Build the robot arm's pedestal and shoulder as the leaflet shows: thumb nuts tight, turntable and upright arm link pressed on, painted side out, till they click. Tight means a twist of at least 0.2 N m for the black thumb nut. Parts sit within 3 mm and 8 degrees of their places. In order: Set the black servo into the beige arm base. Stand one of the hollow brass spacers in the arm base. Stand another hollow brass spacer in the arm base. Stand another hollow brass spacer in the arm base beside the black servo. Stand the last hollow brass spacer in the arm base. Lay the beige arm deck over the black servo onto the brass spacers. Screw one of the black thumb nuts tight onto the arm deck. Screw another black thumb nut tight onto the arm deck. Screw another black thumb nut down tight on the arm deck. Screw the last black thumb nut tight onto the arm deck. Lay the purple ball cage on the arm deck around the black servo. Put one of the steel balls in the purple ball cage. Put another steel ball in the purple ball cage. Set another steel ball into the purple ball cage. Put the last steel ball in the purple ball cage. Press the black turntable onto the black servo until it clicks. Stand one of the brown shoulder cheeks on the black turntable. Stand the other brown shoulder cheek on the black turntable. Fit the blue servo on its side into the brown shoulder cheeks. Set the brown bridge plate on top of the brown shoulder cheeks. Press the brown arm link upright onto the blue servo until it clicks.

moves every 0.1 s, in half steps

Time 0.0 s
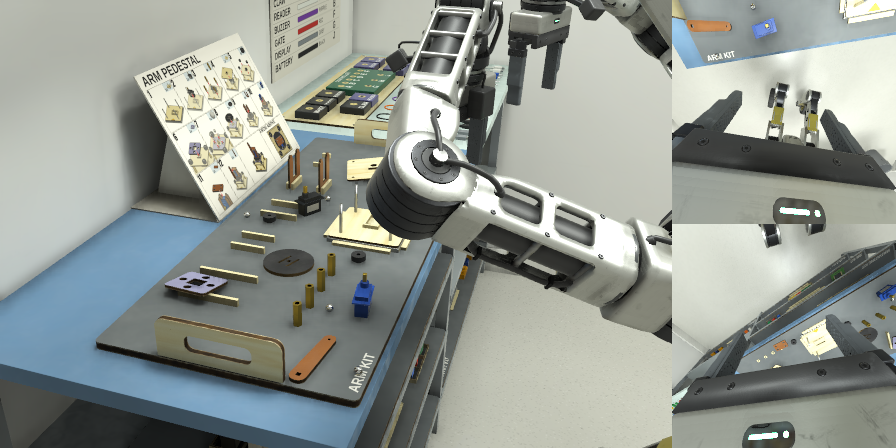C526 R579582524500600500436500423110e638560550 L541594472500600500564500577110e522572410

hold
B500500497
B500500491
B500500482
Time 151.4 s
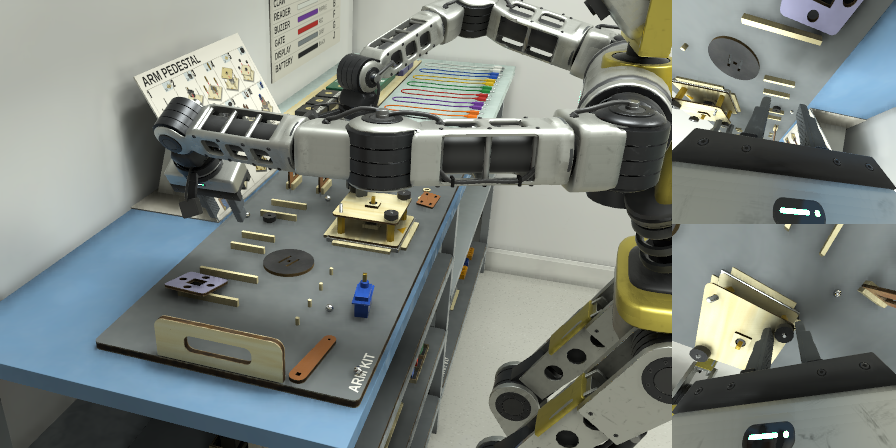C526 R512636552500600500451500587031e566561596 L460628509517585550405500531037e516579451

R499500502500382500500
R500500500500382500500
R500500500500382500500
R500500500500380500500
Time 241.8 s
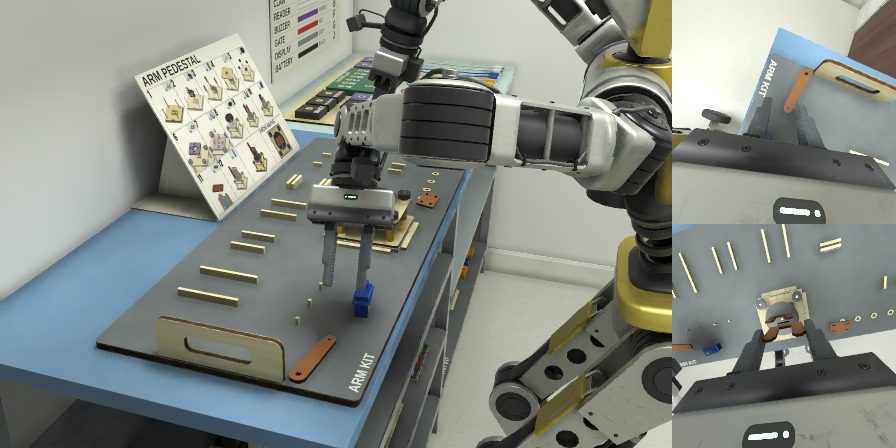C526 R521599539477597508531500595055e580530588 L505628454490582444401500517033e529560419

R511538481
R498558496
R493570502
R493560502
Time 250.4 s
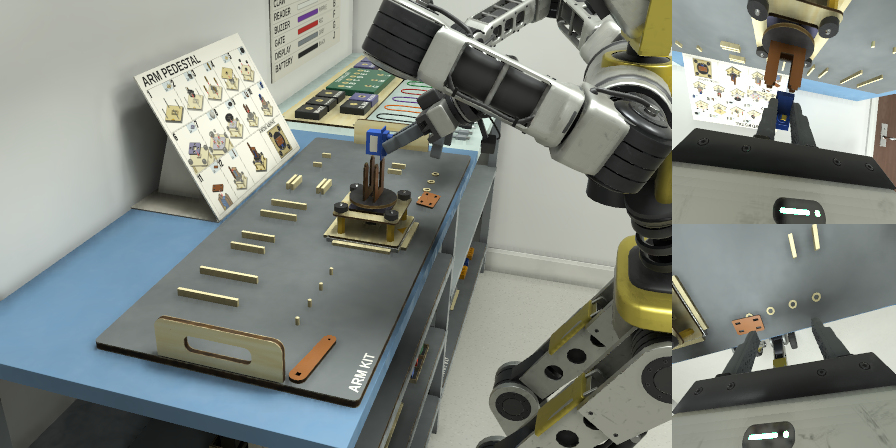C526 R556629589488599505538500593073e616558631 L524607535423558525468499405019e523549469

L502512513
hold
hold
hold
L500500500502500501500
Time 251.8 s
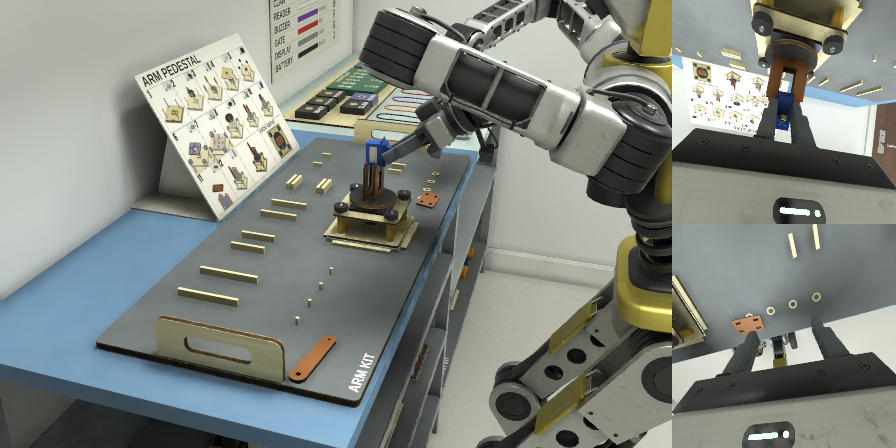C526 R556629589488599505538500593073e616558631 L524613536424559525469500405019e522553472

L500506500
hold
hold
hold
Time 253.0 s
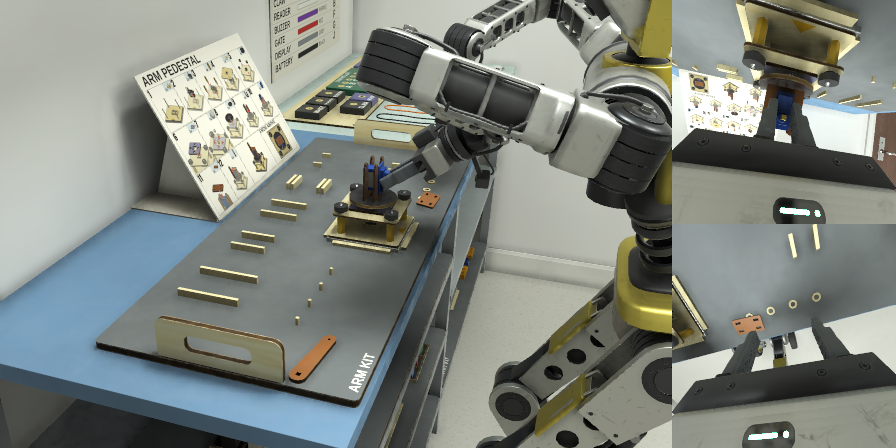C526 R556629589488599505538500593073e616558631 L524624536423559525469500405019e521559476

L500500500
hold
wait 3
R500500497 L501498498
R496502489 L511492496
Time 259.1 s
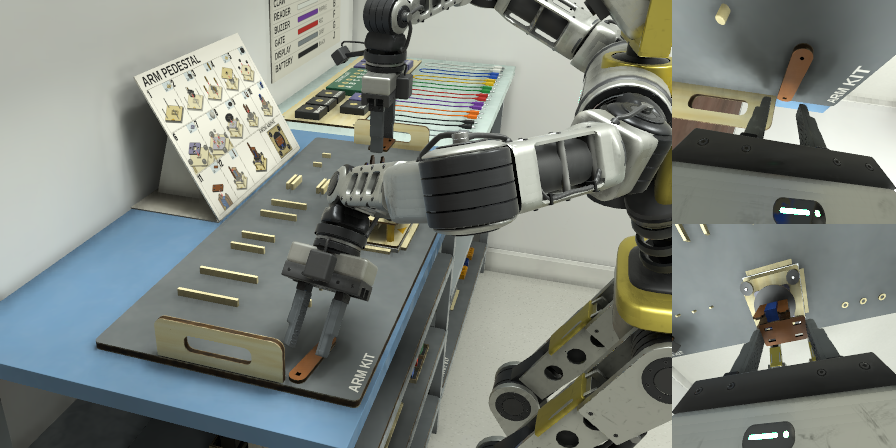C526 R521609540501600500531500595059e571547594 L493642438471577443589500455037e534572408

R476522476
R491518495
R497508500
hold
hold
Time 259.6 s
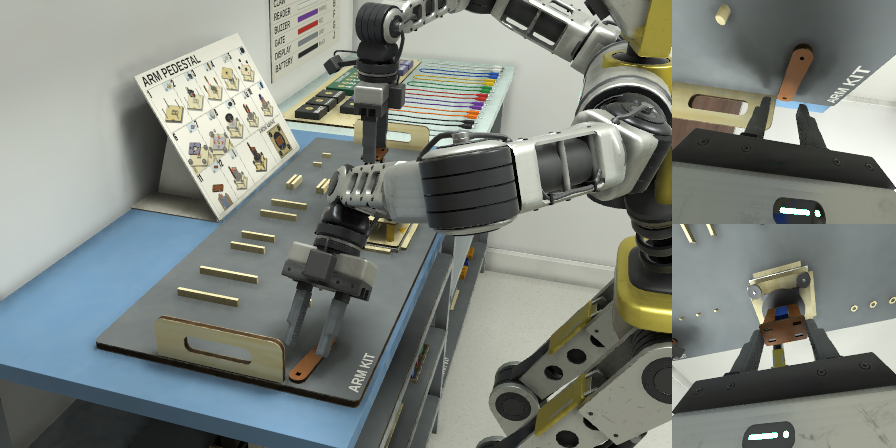C526 R519612538500600500531500595059e568549591 L493642438471577443589500455037e534572408

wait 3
R500506500502500501500
R498512499
R500514497
R500512500
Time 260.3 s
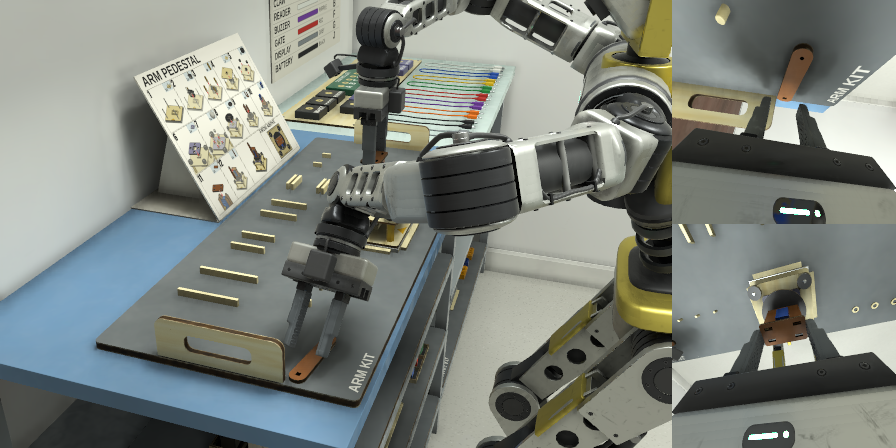C526 R519614538499600501532500595059e567550590 L493642438471577443589500455037e534572408

hold
hold
hold
R500502500
R500504500
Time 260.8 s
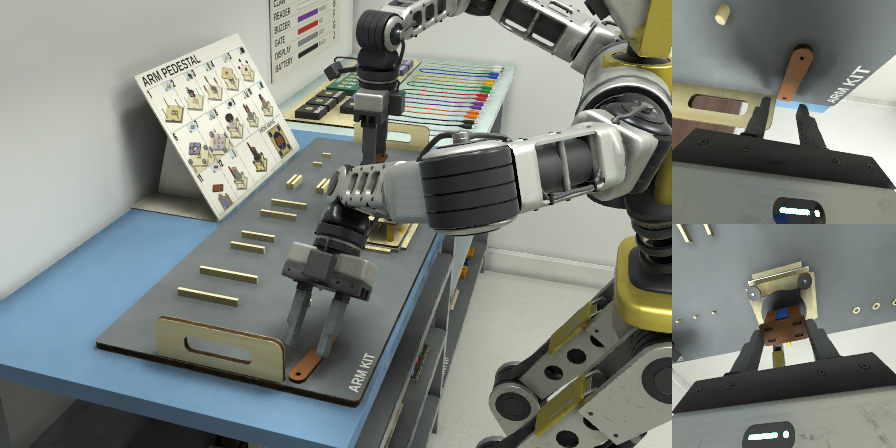C526 R519615538499600501532500595059e567550591 L493642438471577443589500455037e534572408

R500504500
hold
hold
L498510493
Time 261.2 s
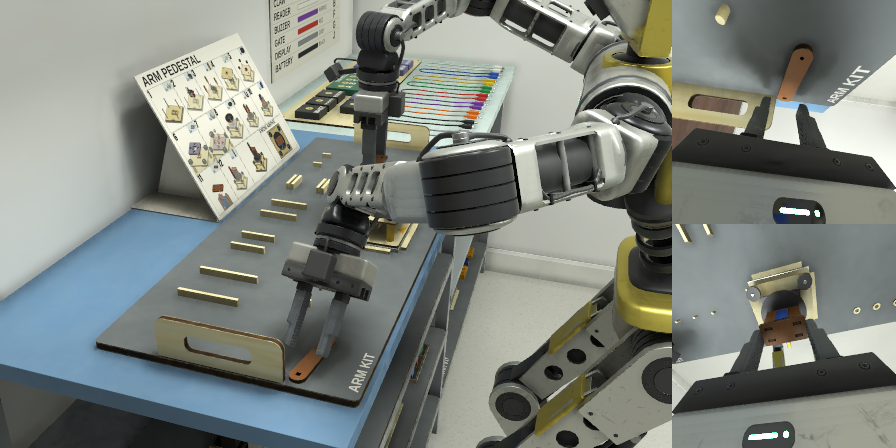C526 R519615538499600501532500595059e567550591 L493642438471577443589500455037e534572408

R500502500 L496520486
L492524482
R500500500500500500514 L492522485e506518490
R500500500500500500512 L495514490
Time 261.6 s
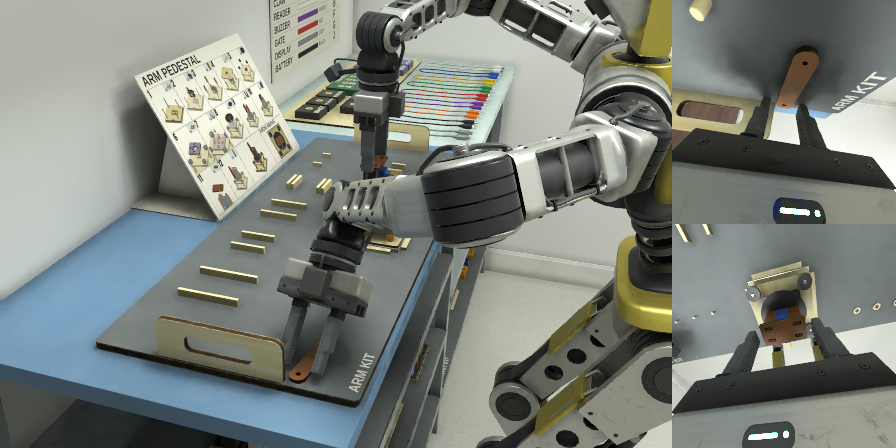C526 R519616538499600501531500595073e567550591 L491647435471577443589500455037e535574407

hold
hold
L500500500500500500473
hold
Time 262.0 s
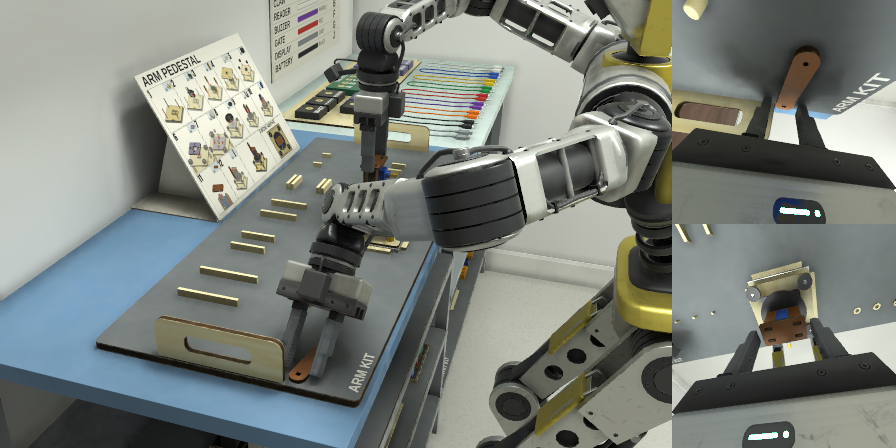C526 R519616538499600501531500595071e567550591 L491647434471577443589500455022e535575407

hold
hold
R500498500500500500503
R500484500
R496468502500500500468 L500498500
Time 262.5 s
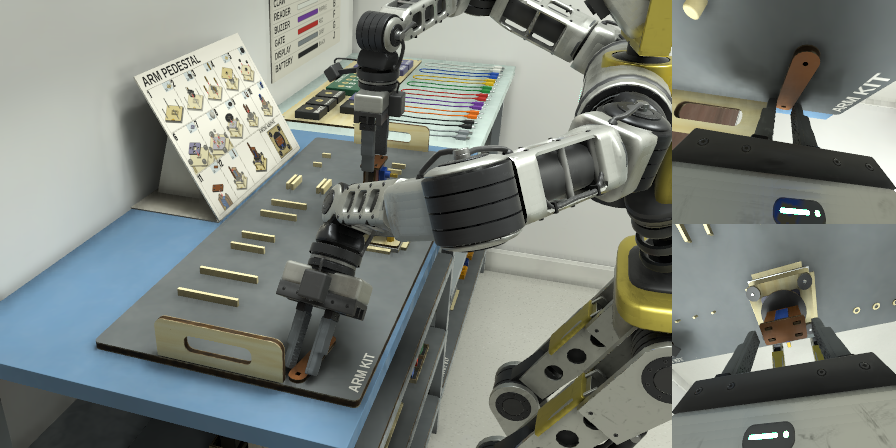C526 R519615538499600501531500595074e567550591 L491647434471577443589500455021e535575407

R482458506 L502488501
R468462509500500500460 L505474507
R465498512500500500468 L515456529
R470538511498500499468 L529444555
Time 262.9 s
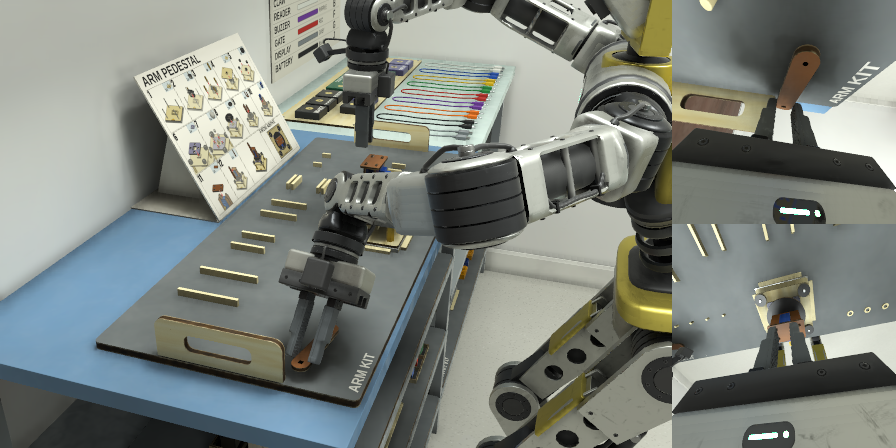C526 R514609539499600501532500595010e567549589 L493642437471577443589500455021e535573407

R481552507 L543442582
R492542503 L553448601
R499522502 L559456612500500500500e446464593
L561464613498502499500e450442610
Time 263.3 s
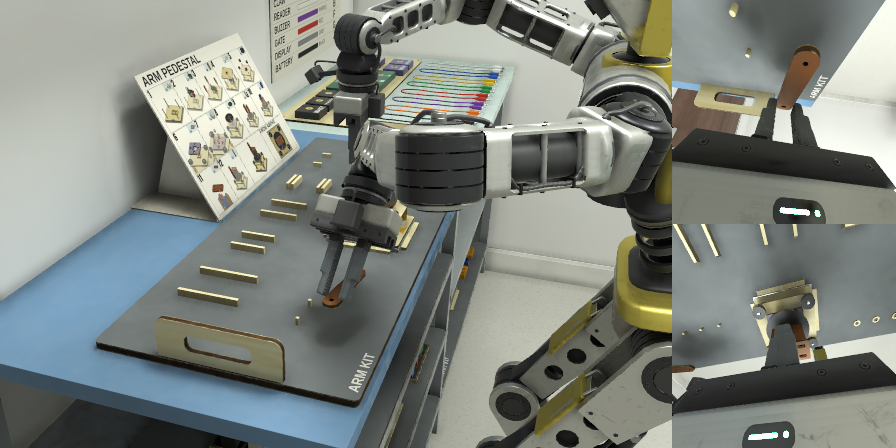C526 R511617540500600500531500595000e565554588 L503631457470577443589500454021e526568420

L553474598498512493500e467434606
R500500500 L541482581496526486500e482442591
L532488564491548477500e492458564
L525492553486566467500e496478541
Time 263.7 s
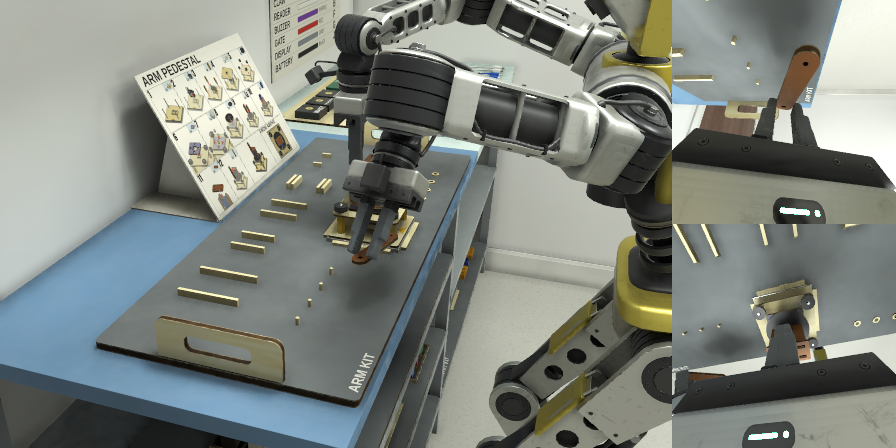C526 R511617540500600500531500595000e565554588 L513626475467577446578490438021e521556439

L519494548483578464500e499486528
L516494546480584465500e500486524
L517494544478588468500
L517494544475588471500
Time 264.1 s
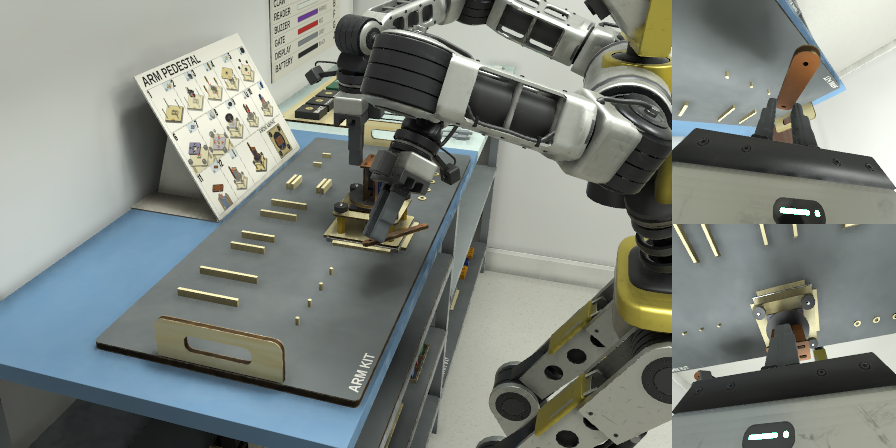C526 R511617540500600500531500595000e565554588 L517625485457580458523465409021e521553444

L517496544473586474500
L516494546468586475500
L517494544467588480500e504482532
L517494544466588481500e505480531
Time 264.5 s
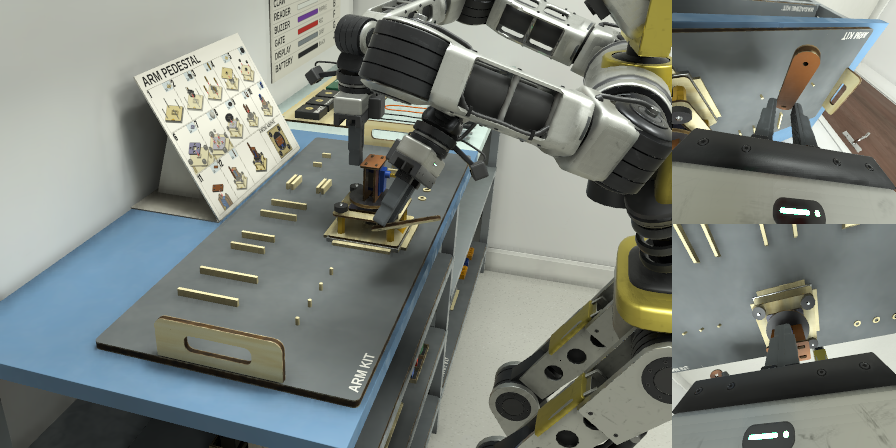C526 R511617540500600500531500595000e565554588 L520624493450580468467448421021e521551451

L517496544463586484500e505484534
L516496546462586489500e507484535
L516496546461588493500e508482533
L516494543460586494500e509482532
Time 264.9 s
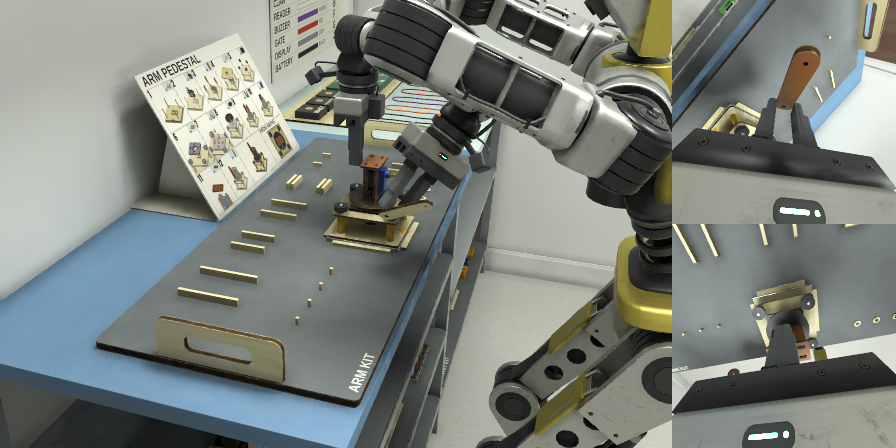C526 R511617540500600500531500595000e565554588 L523623503441579482426439473021e523547458

L516494543457584497500e511482533
L517494544455584500500e512480535
L516496543454584505500e512486535
L515496544454584508500e509492532
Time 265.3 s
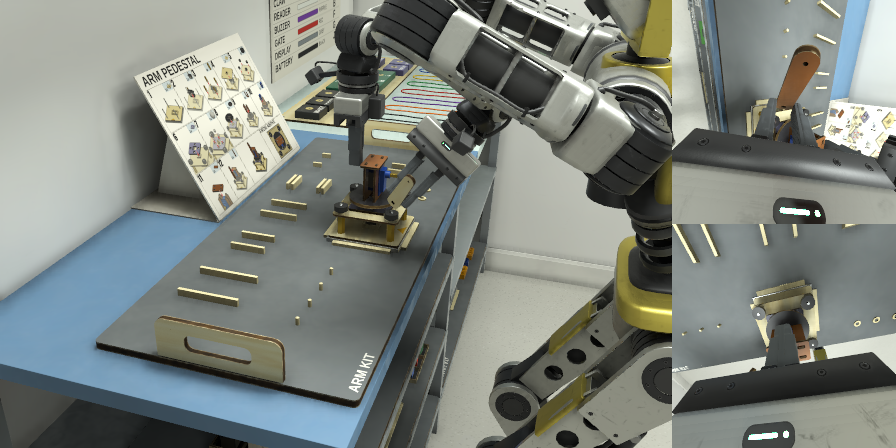C526 R511617540500600500531500595000e565554588 L527621513434575498434443549021e525543466

L515496544451582511500
L515494544450580515500
L514494541449580516500
L513496540449578519500
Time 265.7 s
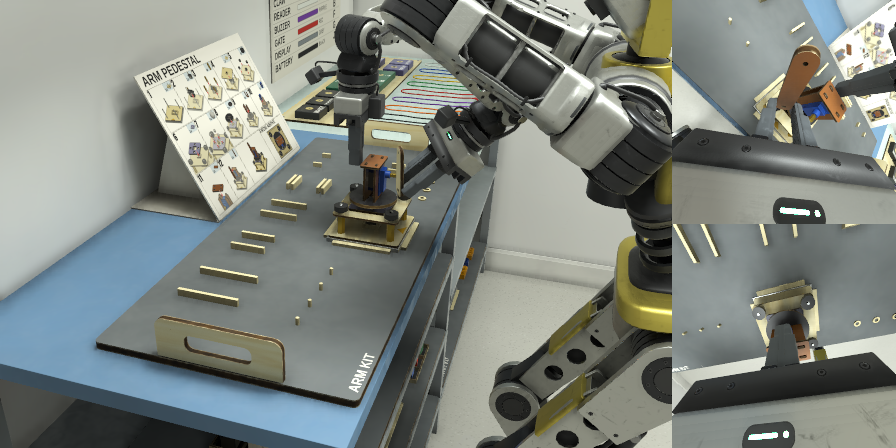C526 R511617540500600500531500595000e565554588 L530620522430570511475462589021e529540473

L512496542452570522500
L512496542458560522500
L508496536470542516500
L502498528484524510500e517490523
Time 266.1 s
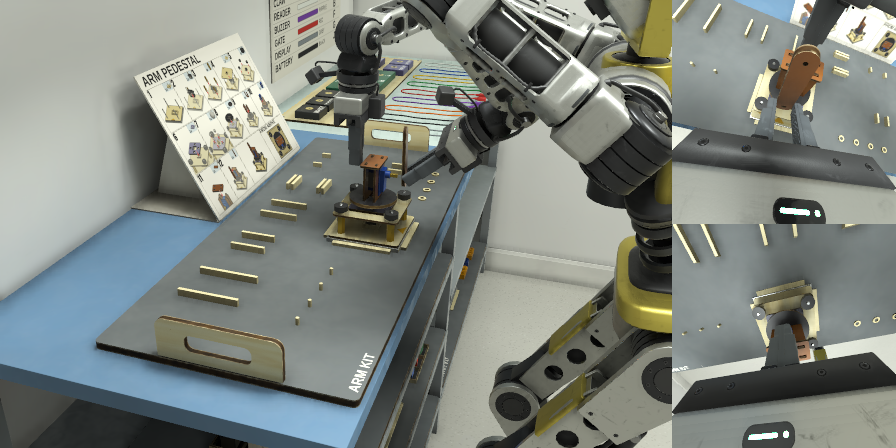C526 R511617540500600500531500595000e565554588 L533619531427565523528497596021e534536481

L500500516
hold
L500500500500500500500
hold
hold
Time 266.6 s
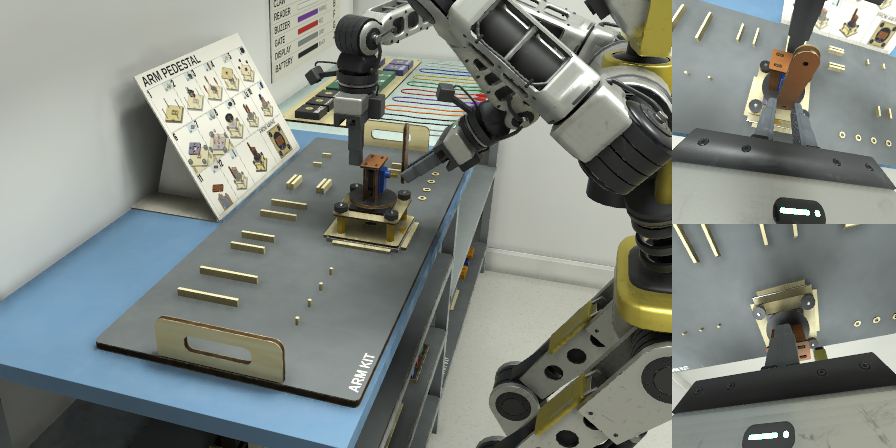C526 R511617540500600500531500595000e565554588 L533619533427564524532500595021e536535482

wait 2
R504500498 L493500502
R510500498 L488500505498498499500
R508500497 L488500505
L490500505
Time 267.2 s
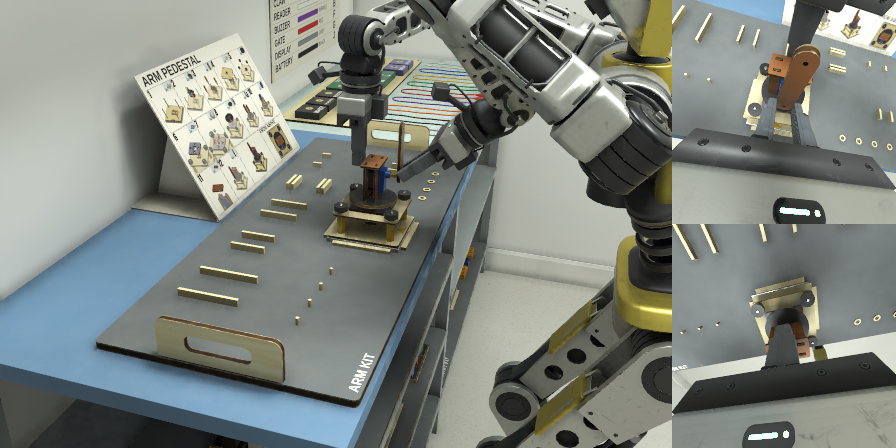C526 R513617540500600500532500595000e565553589 L531619534427565523531501595021e535535482

L493500502
hold
hold
hold
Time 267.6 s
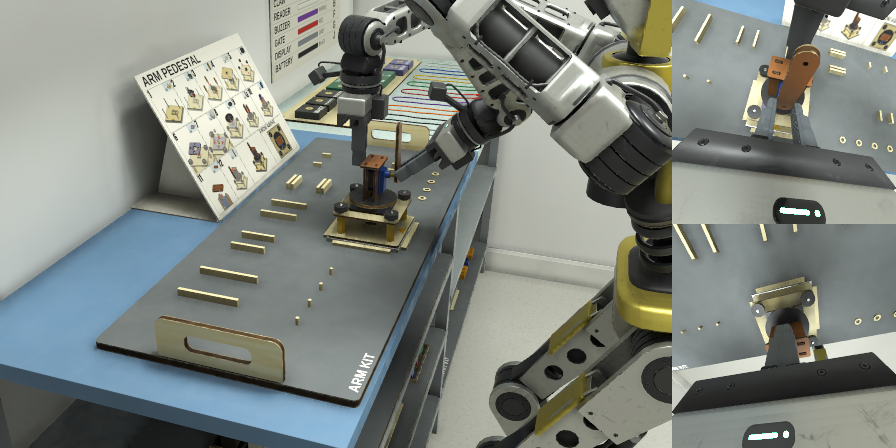C526 R513617540500600500532500595000e565553589 L530619534427565523531500595021e535535481

L493500502
L489500504
L488500505
L489498504
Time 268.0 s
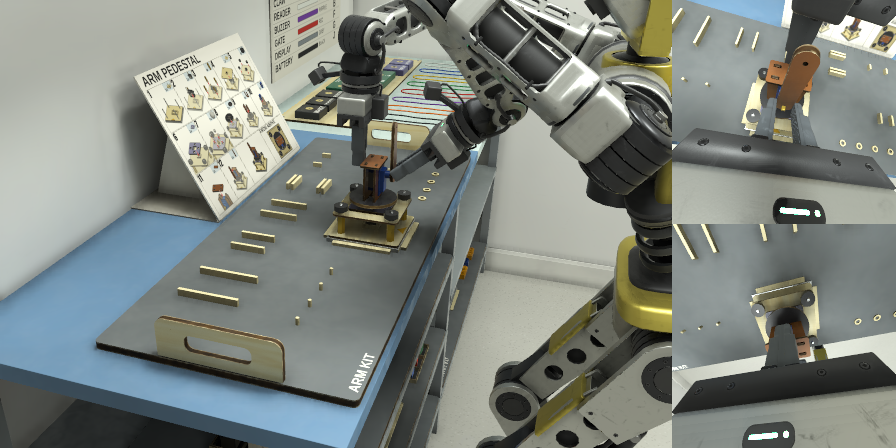C526 R513617540500600500531500595000e565553589 L528619535427565523531501595021e534535481

L490498502
L492500503
L493500502500500503500
hold
